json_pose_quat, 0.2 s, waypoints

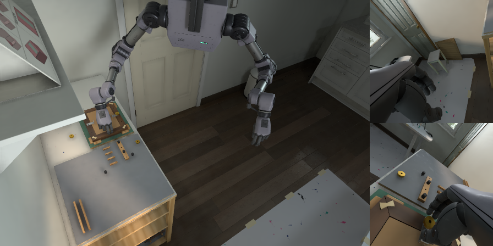R 378 -425 65, 2 0 -100, 85 53 2, 30, tips 14 24 125, 22 69 125, 5 69 125, -11 40 65, -27 38 59. L 401 401 202, 0 -1 -100, -100 1 0, 34, tips 15 -23 124, 23 -71 125, 5 -71 125, -11 -40 66, -27 -38 60. Base. Camera 1228 66 1142, -68 -4 -73, -14 99 8
{"right": {"position": [0.378, -0.425, 0.065], "rotation": [0.009, 0.487, 0.873, 0.006], "gripper": 0.030, "thumb": [0.014, 0.024, 0.125], "index": [0.022, 0.069, 0.125], "middle": [0.005, 0.069, 0.125], "ring": [-0.011, 0.040, 0.065], "little": [-0.027, 0.038, 0.059]}, "left": {"position": [0.401, 0.401, 0.202], "rotation": [0.001, 0.705, -0.709, 0.004], "gripper": 0.034, "thumb": [0.015, -0.023, 0.124], "index": [0.023, -0.071, 0.125], "middle": [0.005, -0.071, 0.125], "ring": [-0.011, -0.040, 0.066], "little": [-0.027, -0.038, 0.060]}, "base": [0.000, 0.000, 0.000]}

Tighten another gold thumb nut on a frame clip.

{"right": {"position": [0.379, -0.426, 0.066], "rotation": [0.000, 0.274, 0.962, 0.013], "gripper": 0.031, "thumb": [0.015, 0.024, 0.125]}, "left": {"position": [0.402, 0.400, 0.203], "rotation": [-0.001, 0.704, -0.710, 0.004], "thumb": [0.015, -0.022, 0.124], "index": [0.023, -0.071, 0.124], "middle": [0.005, -0.071, 0.124], "little": [-0.027, -0.038, 0.059]}}
